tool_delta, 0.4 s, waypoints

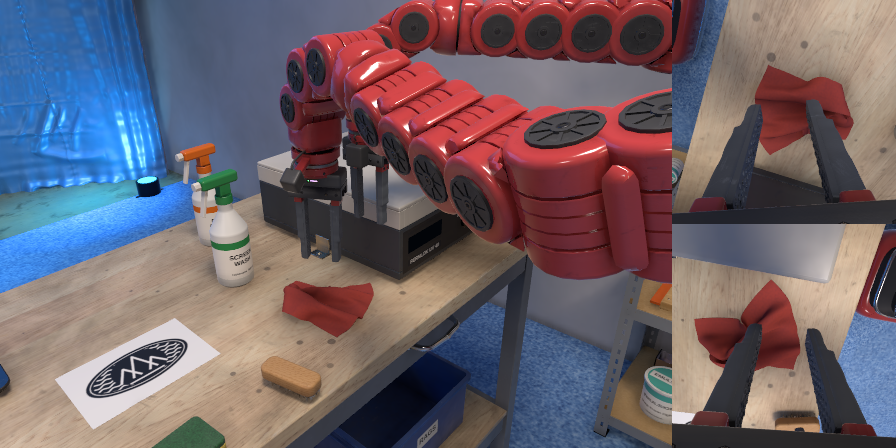R 41 387 830, 1 100 0, 77 -1 -64, 38. L -43 394 713, -2 100 2, -96 -2 27, 38. Camera 553, -2 44 90, 100 5 0

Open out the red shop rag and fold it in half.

R493503555514526440489 L518490558506481541489
